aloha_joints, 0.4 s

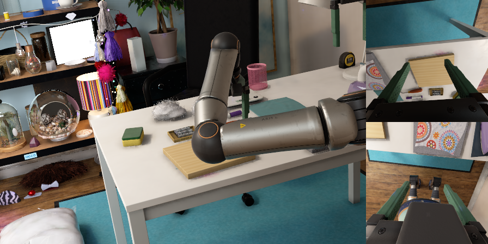R joints 120 3 -77 63 113 -115 69, 411 4 1085, 0 0 -100, 0 -100 0, 80. L joints 69 67 -42 106 83 -107 32, 442 358 915, 23 -4 -97, 2 100 -4, 80. Torso joints 205. Camera -686 781 1396, 90 -24 -36, -30 -95 -13
[1.199, 1.165, -0.740, 1.852, 1.457, -1.860, 0.566, 1.00, 2.100, 0.050, -1.340, 1.103, 1.967, -2.011, 1.206, 1.00, 0.205]

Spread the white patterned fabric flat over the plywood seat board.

[1.262, 1.112, -0.807, 1.876, 1.405, -1.869, 0.575, 1.00, 2.097, 0.052, -1.341, 1.110, 1.966, -2.007, 1.210, 1.00, 0.207]
